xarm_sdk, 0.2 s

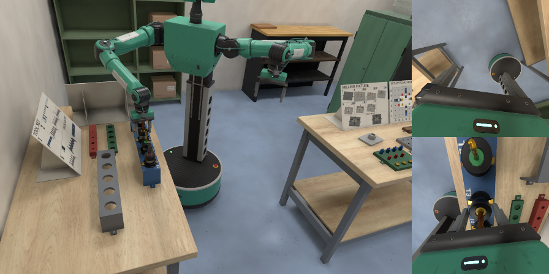R 620 -26 153, -1 0 -100, 73 -68 -1, 57. L 437 548 424, 0 0 -100, 0 -100 0, 110. Base. Camera 1658 649 960, -79 -25 -56, -36 93 9
right.set_servo_cartesian([620.2, -26.1, 153.3, -179.6, 0.2, 47.3])
right.set_gripper_position(443)
left.set_servo_cartesian([437.1, 548.3, 423.8, 179.9, 0.1, 0.0])
left.set_gripper_position(850)
base.move(0.0, 0.0, 0.0)

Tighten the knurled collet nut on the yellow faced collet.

right.set_servo_cartesian([620.6, -26.2, 153.4, -179.6, 0.2, 47.1])
right.set_gripper_position(134)
left.set_servo_cartesian([436.8, 548.4, 423.9, 180.0, 0.0, 0.0])
base.move(-0.1, -0.1, 0.0)
